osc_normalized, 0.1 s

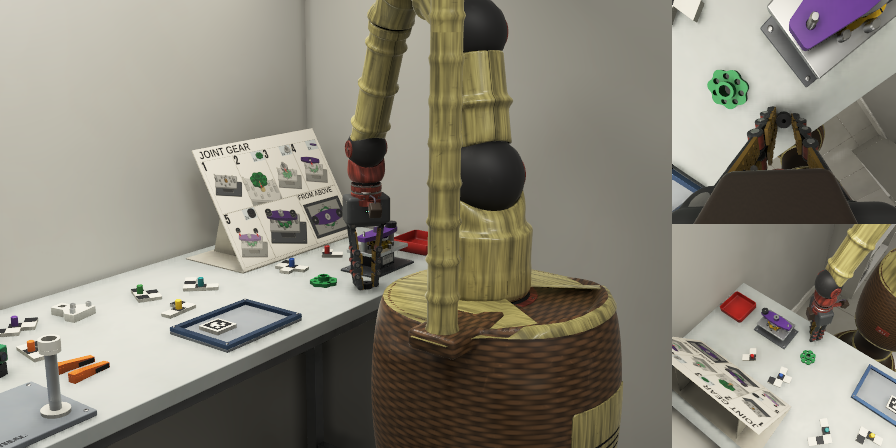R 445 -205 23, 0 0 -100, -57 -82 0, 23. Camera -708 1163 599, 65 -72 -25, -74 -67 -1

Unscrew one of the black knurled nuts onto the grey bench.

[0.000, 0.000, 0.000, 0.000, 0.000, 0.000, 0.79]
